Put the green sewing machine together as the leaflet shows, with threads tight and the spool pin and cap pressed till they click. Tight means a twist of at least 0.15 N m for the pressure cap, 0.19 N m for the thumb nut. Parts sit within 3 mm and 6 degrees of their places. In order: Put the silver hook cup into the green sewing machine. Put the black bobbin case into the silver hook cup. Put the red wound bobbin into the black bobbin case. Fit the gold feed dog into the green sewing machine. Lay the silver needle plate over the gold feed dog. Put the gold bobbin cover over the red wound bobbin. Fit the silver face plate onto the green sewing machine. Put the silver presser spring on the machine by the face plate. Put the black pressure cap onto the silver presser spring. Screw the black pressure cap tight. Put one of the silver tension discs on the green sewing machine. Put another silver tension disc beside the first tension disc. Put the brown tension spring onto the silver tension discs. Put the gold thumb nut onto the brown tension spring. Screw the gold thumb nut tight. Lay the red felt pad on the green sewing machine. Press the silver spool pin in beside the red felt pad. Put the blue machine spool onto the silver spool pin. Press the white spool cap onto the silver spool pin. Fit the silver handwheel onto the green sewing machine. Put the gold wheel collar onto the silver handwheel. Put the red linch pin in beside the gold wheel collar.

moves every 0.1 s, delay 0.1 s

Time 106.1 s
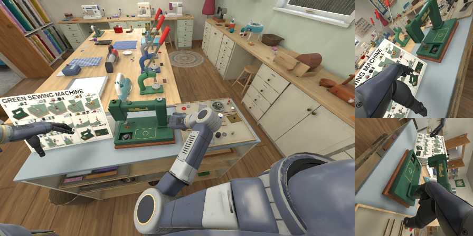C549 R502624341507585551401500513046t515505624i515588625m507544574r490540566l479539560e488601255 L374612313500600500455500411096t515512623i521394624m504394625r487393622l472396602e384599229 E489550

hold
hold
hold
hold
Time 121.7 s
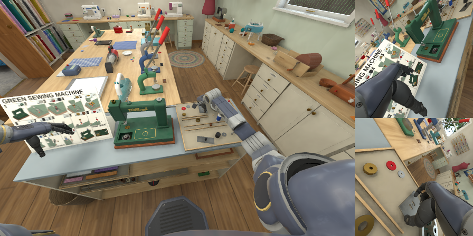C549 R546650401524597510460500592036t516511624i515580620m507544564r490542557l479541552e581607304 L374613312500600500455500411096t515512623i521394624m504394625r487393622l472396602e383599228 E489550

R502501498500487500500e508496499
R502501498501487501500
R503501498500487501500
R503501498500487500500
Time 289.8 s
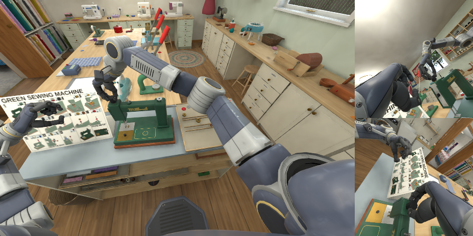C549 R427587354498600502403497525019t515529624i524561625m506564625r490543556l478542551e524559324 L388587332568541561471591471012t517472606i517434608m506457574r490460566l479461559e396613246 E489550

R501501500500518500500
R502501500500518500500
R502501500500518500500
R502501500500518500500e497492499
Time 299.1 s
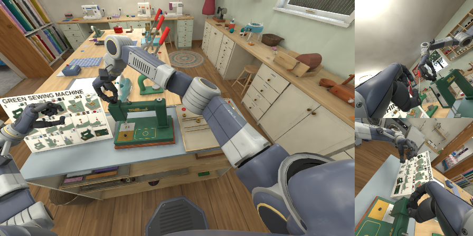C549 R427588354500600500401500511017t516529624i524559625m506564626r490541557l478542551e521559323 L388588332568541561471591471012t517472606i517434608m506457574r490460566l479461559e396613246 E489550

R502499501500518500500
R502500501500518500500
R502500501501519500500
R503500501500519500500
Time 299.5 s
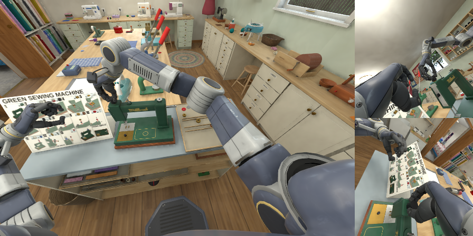C549 R427588354500600500407500538017t516529624i524559625m506564626r490542556l478542551e523559324 L388588332568541561471591471012t517472606i517434608m506457574r490460566l479461559e396613246 E489550

R503500501500518500500e500493500
R503500501500518500500e498491500
R503499501500518500500 Le499498499
R503500501500518500500
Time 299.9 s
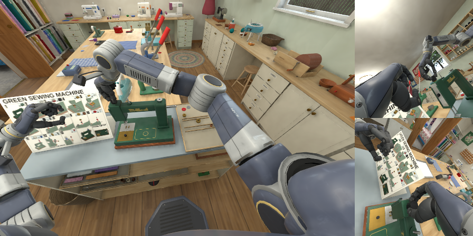C549 R427589354499600500421500561017t515529624i524559625m506564626r490542556l478542551e523557324 L388589332568541561471591471012t517472606i517434608m506457574r490460566l479461559e396613246 E489550

R504500502500518499500e492492496
R504500502500518499500
R504500502500518499500
R504500502500518499500
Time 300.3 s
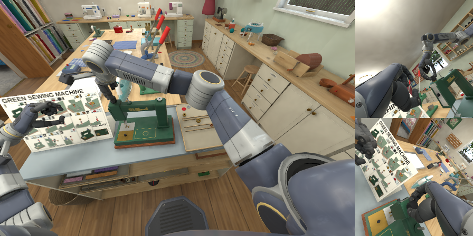C549 R427587354500600500439500579017t516529624i524559625m506565626r490542556l478542551e520553322 L388588332568541561471591471012t517472606i517434608m506457574r490460566l479461559e396613246 E489550

R504500501501519500500
R504500501501519500500
R504500501500518499500
R505500501500518499500t500525491r500501500
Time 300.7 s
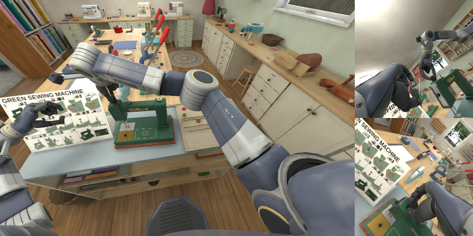C549 R427587354499600500460500592017t516529624i524559625m506565626r490542556l478542551e516552320 L389588332568541561471591471012t517472606i517434608m506457574r490460566l479461559e396613246 E489550

R505500501500518499500
R505500501500518499500
R505500500500518500500
R505500500500519500500e481495485
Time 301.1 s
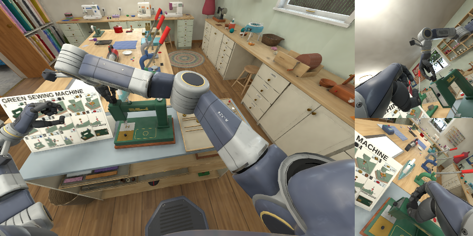C549 R427587354499600500488500599017t515529624i524559625m506565626r490543556l478542551e508551315 L389588332568541561471591471012t517472606i517434608m506457574r490460566l479461559e396613245 E489550

R506500500500519499500e479494483
R505500499500516499500
R505500500500512499500
R505500500499508500500
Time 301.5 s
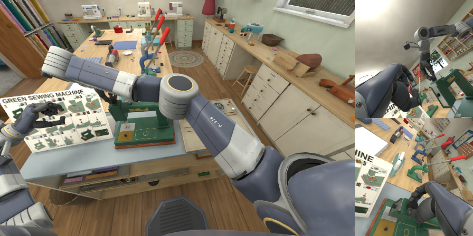C549 R427588355500600500511500599017t515529624i524559625m506565626r490543556l478542551e501549309 L389589332568541561471591471012t517472606i517434608m506457574r490460566l479461559e397613245 E489550

hold
hold
hold
R504499499
R503498499
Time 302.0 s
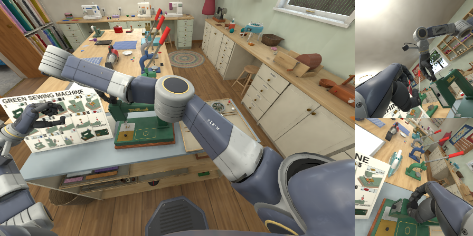C549 R426588355499600500514500599017t515529624i524559625m506564626r490543556l478542551e499549307 L389588332568541561471591471012t517472606i517434608m506457574r490460566l479461559e396613245 E489550

R503497499
hold
R503498499
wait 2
Rt500513496i499495498m500492497
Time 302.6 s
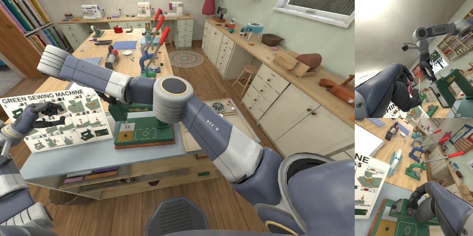C549 R426588355500600500515500599019t515528624i524559625m507565626r490543556l478542551e498549307 L389588332568541561471591471012t517472606i517434608m506457574r490460566l479461559e396613245 E489550

Rt500499500i500499500m500499500
Rt500499500i500502500m500501500
Rt500498500i500503500m500503500
Rt500498500i500504500m500504500
Rt500494500i500511500m500508500r500499502l500499501
Rt500492499i500511500r500498504l500500503
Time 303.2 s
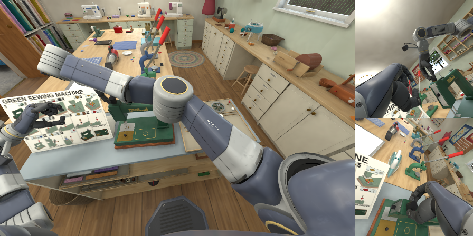C549 R426588355500600500515500599028t515524625i524564625m507569626r490543557l478542551e498549307 L388588332568541561471591471012t517472606i517434608m506457574r490460566l479461559e396613245 E489550

Rt500495499r500499503l501498505
Rt500499500m500501499r500499506l500499503
Rr500499505l501498504
R502500498501498500500r500499505
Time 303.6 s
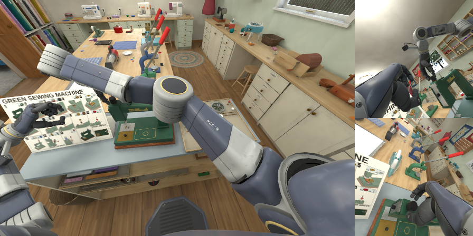C549 R426588355500600499515501599038t515520624i524573625m507573625r490540563l478540556e498549306 L388588332568541561471591471012t517472606i517434608m506457574r490460566l479461559e396613245 E489550

R503501499501495500500r500500502l501499503
R503501500500490500500r500500502l500500502
R503500499499486500500
R502499499500483500500
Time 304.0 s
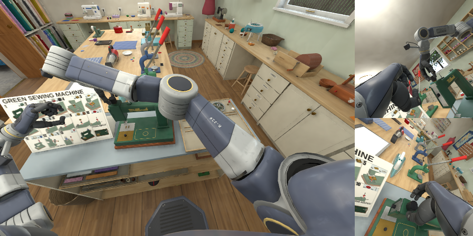C549 R427588355500600500501500600038t515520624i524573625m506573625r490540566l479539559e503550311 L388588332568541561471591471012t517472606i517434608m506457574r490460566l479461559e396613245 E489550

R502499498500482500500
R501499498500483500500
R501499499500483501500e514501510
R501499499500483501500e515501510
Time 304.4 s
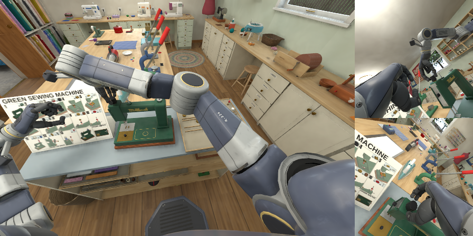C549 R426588355501600500477500597038t515520624i524573625m506573625r490540566l479539559e509551316 L388588332568541561471591471012t517472606i517434608m506457574r490460566l479461559e396613245 E489550

R502499499500482500500
R502499498500482500500
R502500499500483500500
R501499499500483501500
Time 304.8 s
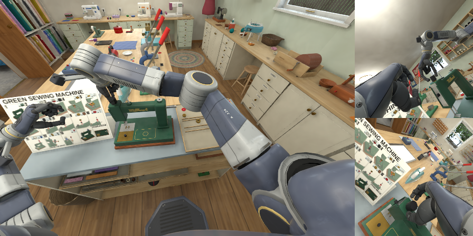C549 R426588355500600500449500586038t515520624i524573625m506573625r490540566l479539559e517553321 L388589332568541561471591471012t517472606i517434608m506457574r490460566l479461559e396613245 E489550

R501500498500483501500
R502500498500483500500
R502499498500482500500
R502499498499482500500e506504502
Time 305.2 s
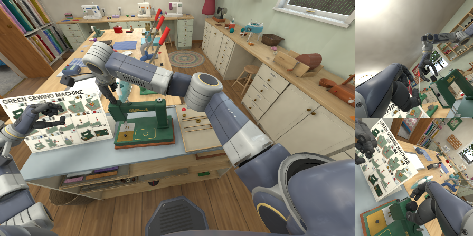C549 R426588354500600501428500569038t515520624i524573625m506573625r490540566l479539559e521556323 L388589332568541561471591471012t517472606i517434608m506457574r490460566l479461559e396613245 E489550

R501500499499483500500e504503501
R502499499500483500500
R502499498500483501500
R503500498500483501500
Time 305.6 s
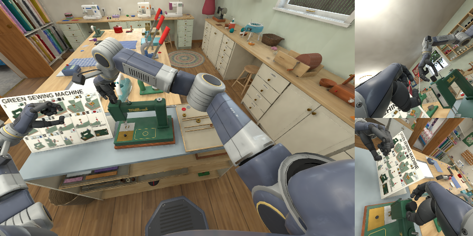C549 R426588354500600500412500548038t515520624i524573625m506573625r490540566l479539559e523557324 L388588332568541561471591471012t517472606i517434608m506457574r490460566l479461559e396613245 E489550

R502499499500482500500
R502499499500482500500
R502499499500483500500
R502499499500483500500
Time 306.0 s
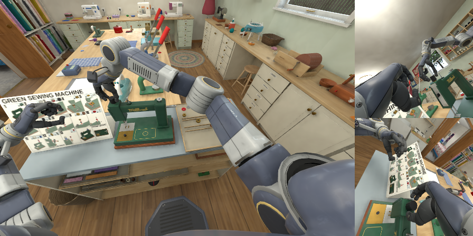C549 R427588354500600500404500526038t515520624i524573625m506573625r490540566l479539559e522559323 L388588332568541561471591471012t517472606i517434608m506457574r490460566l479461559e396613245 E489550

R502500498500482500500
R502500498500484500500
R502499498500488500500
R502499499500493501500
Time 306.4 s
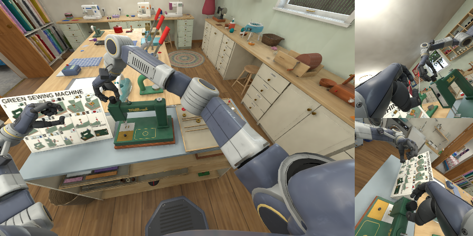C549 R427588354500600500400500500038t515520624i524573625m506573625r490540566l479539559e518559321 L388588332568541561471591471012t517472606i517434608m506457574r490460566l479461559e396613245 E489550

hold
R502499498
hold
hold
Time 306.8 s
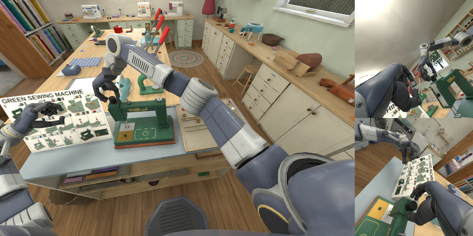C549 R427588354499600500400499498038t515520624i524573625m506573625r490540566l479539559e517559321 L388588332568541561471591471012t517472606i517434608m506457574r490460566l479461559e396613245 E489550

Rt500505500i500496500m500496500
hold
R502499499t500505500i500496500m500496500
Rt500505500i500496500m500496500
Rt500499500i500496500m500496500
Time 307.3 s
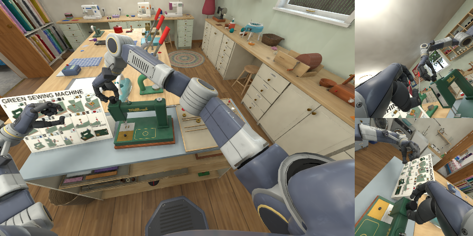C549 R427588354500600500400500498030t515524625i524569625m506570625r490540566l479539559e517559321 L388588332568541561471591471012t517472606i517434608m506457574r490460566l479461559e396613245 E489550

Ri500496500m500496500
Ri500496500m500496500
Ri500496500m500496500
Ri500496500m500496500
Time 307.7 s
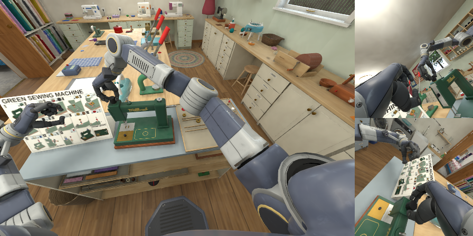C549 R427588354500600499400500498026t515524625i524564625m506565625r490540566l479539559e517559321 L388588332568541561471591471012t517472606i517434608m506457574r490460566l479461559e396613245 E489550

Rt500501500i500496500m499500500
Ri500496500m500501500
Ri500497500
Rt501510498i499497499m500495499r500500499l500500499
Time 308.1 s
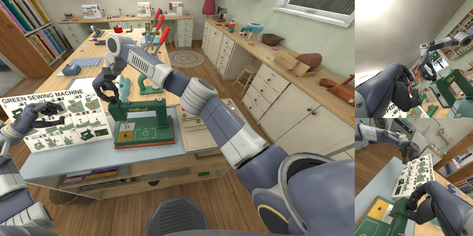C549 R427588354499600500400499498024t515523625i524560626m506564625r490540566l479539559e517559321 L388588332568541561471591471012t517472606i517434608m506457574r490460566l479461559e396613245 E489550

Rt501516496i498494497m500492497r500500497l501500497
Rt501513497i499495498m500493498
Rt501514497i499493498r500500497
Rt502517495i499491497m499491496r500500497l501500498
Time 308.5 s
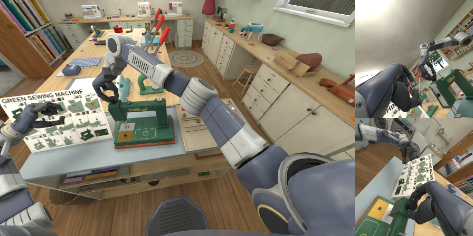C549 R427588354500600500400500498020t515526624i524560625m507563625r490540564l479539557e517559321 L388588332568541561471591471012t517472606i517434608m506457574r490460566l479461559e396613245 E489550

R501499499501503500500l500500498
R501499499501508500500r500500497l500500498
R501499499500513500500i498492497m500492497r500500497l500500498e507498502
R501499500500516500500e508497504
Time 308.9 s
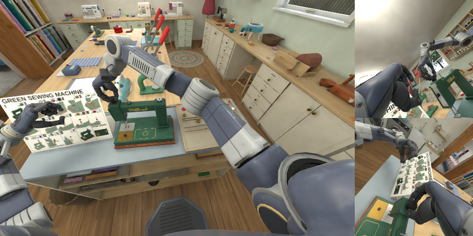C549 R427588354500600500400500509020t515526624i524559625m506562625r490540560l479539554e520559322 L388588332568541561471591471012t517472606i517434608m506457574r490460566l479461559e396613245 E489550

R501499500500517500500r500501497l500501498e505498503
R501499500500517500500e505499502
R502499500500518500500e504498501
R502499500500518500500r500501499l500501499e502495501
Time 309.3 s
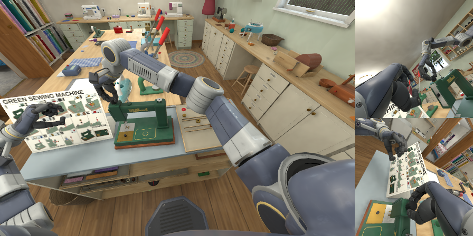C549 R427588354500600500406500535020t515526624i524559625m506562625r490541557l479540552e523558324 L388588332568541561471591471012t517472606i517434608m506457574r490460566l479461559e396613245 E489550

R502498500500518500500
R502498500500517500500t501517496r500501499l500501499
R502498500500517500500r499501499l500501499
R501498500500518500500
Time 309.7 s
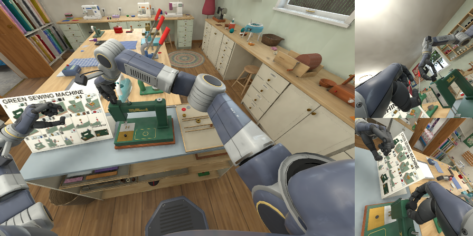C549 R427588355500600500419500558020t515526624i524560625m506562625r490542556l478541551e523557324 L388589332568541561471591471012t517472606i517434608m506457574r490460566l479461559e396613245 E489550

R501499500500518500500r500501499
R501499500500518500500t501519494
R501499499501517500500t502522493i498491497m500491496
R501499499501517500500t502520494i499492497e489491494
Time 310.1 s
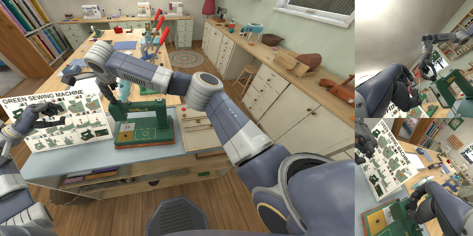C549 R426588355500600500437500578020t514526624i524559625m506562625r490543556l478542551e520555322 L388589332568541561471591471012t517472606i517434608m506457574r490460566l479461559e396613245 E489550

R502499500500518500500t502521494i498491497
R502499500500518500500t502524492i498490496m499489495
R502499500500517500500t502522494i498491497m499490496
R502498500500517500500t502519495i499493498m499491497
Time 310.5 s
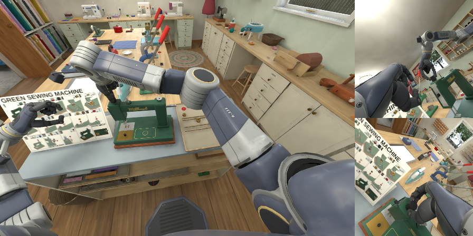C549 R427587355500600500460500592019t514526624i523559625m506562625r490543556l478542551e515550319 L388587332568541561471591471012t517472606i517434608m506457574r490460566l479461559e396612245 E489550

R502498499500518500500
R501498499500518500500m500491496
R501498499500517500500t502517495m500492496
R501498499500517500500t503519495m500491496
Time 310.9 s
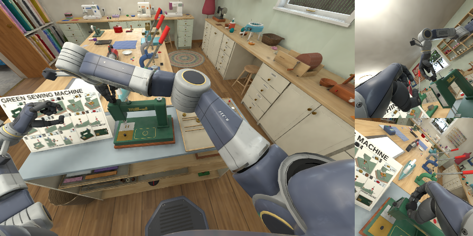C549 R426587355500600500486500599020t514526624i524559625m506562625r490543556l478542551e508549315 L388587332568541561471591471012t517472606i517434608m506457574r490460566l479461559e396612245 E489550

R501498499500517500500t503522494i498492497m499490496
R501499499500517499500t504524492i498490496m499489495
R501499500500514500500t504525491m499488494
R502498499501510500500
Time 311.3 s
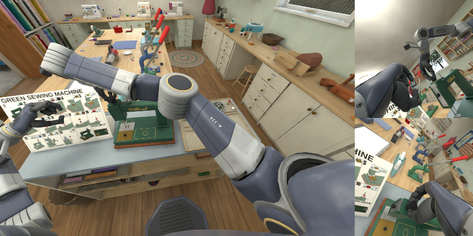C549 R426587355500600499511501599019t513526624i524559625m505562625r490543556l478542551e499549308 L388587332568541561471591471012t517472606i517434608m506457574r490460566l479461559e396612246 E489550

R502498499
R501498499500501500500
hold
hold
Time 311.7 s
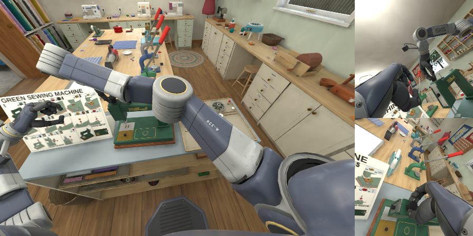C549 R426587355500600500515500599019t513526624i524559625m505562625r490543556l478542551e498548306 L388587332568541561471591471012t517472606i517434608m506457574r490460566l479461559e396612245 E489550

hold
Rt502513497i499495498m500494497
Rt501500500i500500501m500499500
Rt500499500i500502500m500501500
Rt500498500i500503500m500503500
Rt500497499i500504499m500504499
Rt501494500i500511500m500509500r500499502l500499501
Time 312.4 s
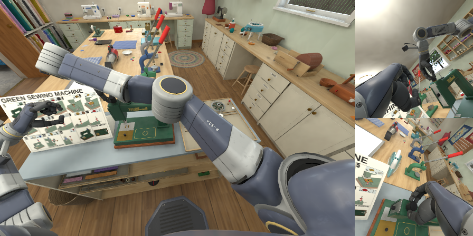C549 R426587355500600500515500599025t513523624i524562625m505565625r490543556l478542551e498548306 L388587332568541561471591471012t517472606i517434608m506457574r490460566l479461559e396612245 E489550

Ri500511500r500498506l501498505
R503500499t501498501m501506501r500499505l500499504
Rt501501500m501502500r500499503l501498504
Rt501502500r500500502l500499504
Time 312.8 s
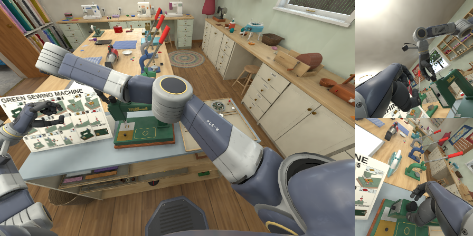C549 R426587355500600500515500599039t514519624i524572625m506573625r490541561l478540555e498548306 L388587332568541561471591471012t517472606i517434608m506457574r490460566l479461559e396612245 E489550

R502500498500498500500l501499504
R502499497500494500500r500500502l500500503e507498507
R502499497500490500500r500500502e513498512
R503500498500486500500l500500501e516500515
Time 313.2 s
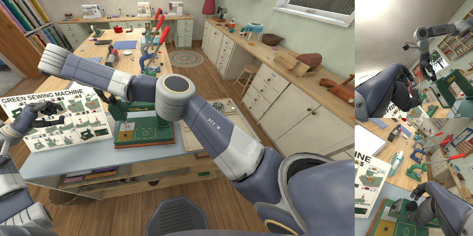C549 R426587355500600500509500600038t515520624i524573625m506573625r490541563l479539559e500549308 L388588332568541561471591471012t517472606i517434608m506457574r490460566l479461559e396613245 E489550

R503500499500483500500r500500502
R503499499500483500500r500500502
R501499498500483501500
R501500498500482501500
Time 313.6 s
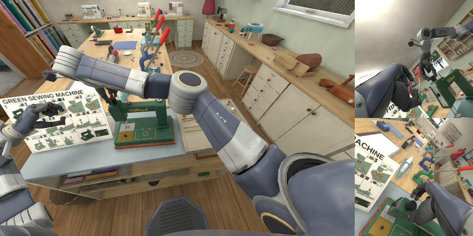C549 R427588355500600500484500599038t515520624i524573625m506573625r490541565l479539559e507550314 L388589332568541561471591471012t517472606i517434608m506457574r490460566l479461559e396613245 E489550

R501499498500482500500
R501499499500483500500
R501499498499483500500
R502499499500482500500e513503506
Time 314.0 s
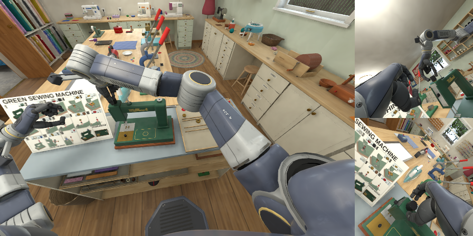C549 R426588354501600500458500591038t515520624i524573625m506573625r490541566l479539559e514552319 L388589332568541561471591471012t517472606i517434608m506457574r490460566l479461559e396613245 E489550

R502499499500482501500e513503507
R502499498500483501500e510505506
R502499498500483501500e508505505
R502500499500483500500
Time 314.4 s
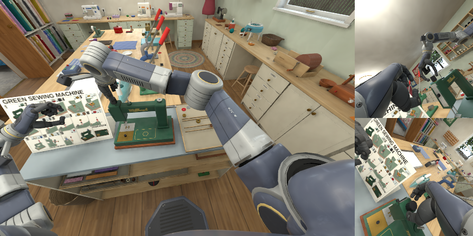C549 R427588354500600500433500574038t515520624i524573625m506573625r490541566l479539559e521554323 L388589332568541561471591471012t517472606i517434608m506457574r490460566l479461559e396613245 E489550

R502498500500483500500
R502500499500483500500
R502499499500482500500
R502499498500482500500
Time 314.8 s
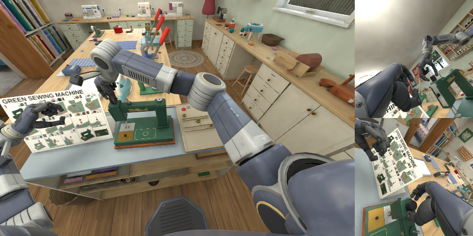C549 R427588354500600500418500557038t515520624i524573625m506573625r490541566l479539559e523556323 L388589332568541561471591471012t517472606i517434608m506457574r490460566l479461559e396613245 E489550

R502500499500483501500
R501499499500483501500
R502499499500483500500
R502499497500482500500
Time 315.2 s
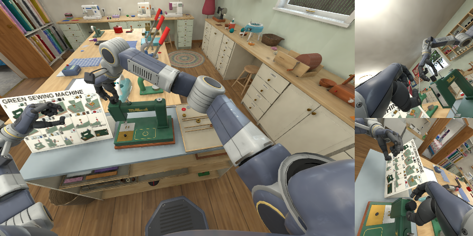C549 R427588354500600500405500530038t515520624i524573625m506573625r490541566l479539559e523559323 L388588332568541561471591471012t517472606i517434608m506457574r490460566l479461559e396613245 E489550

R502500497500482500500
R502500498500482500500
R502500499500485500500
R502499499500488500500
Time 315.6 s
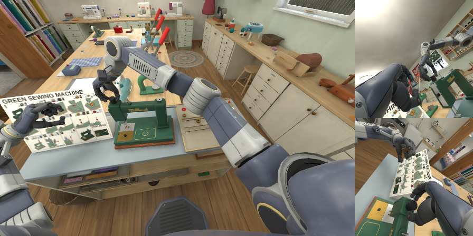C549 R427588354500600500400500504038t515520624i524573625m506573625r490541566l479539559e519559322 L388589332568541561471591471012t517472606i517434608m506457574r490460566l479461559e396613245 E489550

R502499498500492500500
hold
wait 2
R502499499t500505500i500496500m500495500
hold
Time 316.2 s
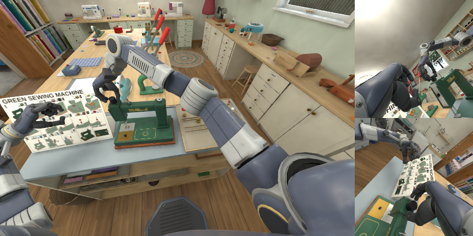C549 R427588354500600500400500497037t515520624i524573625m506573625r490541566l479539559e518559321 L388588332568541561471591471012t517472606i517434608m506457574r490460566l479461559e396613245 E489550

hold
Rt500504500i500497500m500495500
Ri500497500m500495500
Rt500504500i500497500
